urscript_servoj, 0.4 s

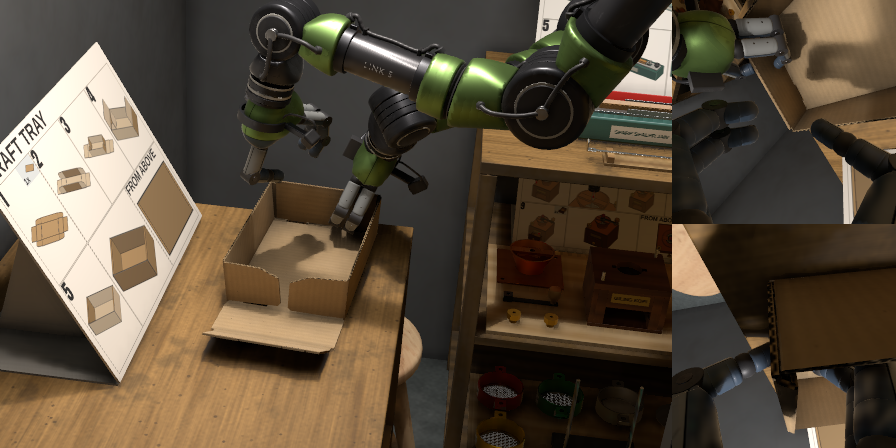R joints -35 7 78 -40 -95 -42, 500 -45 833, 36 3 -93, 7 100 6, 3, tips 0 -12 127, 12 9 128, -12 8 130. L joints -16 21 79 -4 -89 -115, 567 12 950, -25 -48 -84, 62 58 -52, 43, tips 0 31 129, 12 -29 131, -12 -28 130. Torso joints 743. Camera 404 1418 1642, 6 -87 -48, -99 -10 6
servoj([-0.6099, 0.1146, 1.3604, -0.6936, -1.6617, -0.7391]) # right
rq_move(248) # right
set_thumb([0.000, -0.012, 0.127]) # right
set_index([0.012, 0.009, 0.128]) # right
set_middle([-0.012, 0.008, 0.130]) # right
servoj([-0.2800, 0.3751, 1.3794, -0.0627, -1.5515, -2.0070]) # left
rq_move(169) # left
set_thumb([0.000, 0.031, 0.129]) # left
set_index([0.012, -0.029, 0.131]) # left
set_middle([-0.012, -0.028, 0.130]) # left
set_torso([0.743])

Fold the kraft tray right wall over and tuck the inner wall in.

servoj([-0.6090, 0.1152, 1.3601, -0.6920, -1.6620, -0.7414]) # right
rq_move(255) # right
set_thumb([0.000, -0.002, 0.123]) # right
set_index([0.012, -0.004, 0.117]) # right
set_middle([-0.012, -0.002, 0.125]) # right
servoj([-0.2730, 0.4340, 1.2095, 0.1490, -1.5353, -1.7501]) # left
rq_move(176) # left
set_thumb([0.000, 0.028, 0.129]) # left
set_index([0.012, -0.028, 0.131]) # left
set_middle([-0.012, -0.028, 0.131]) # left
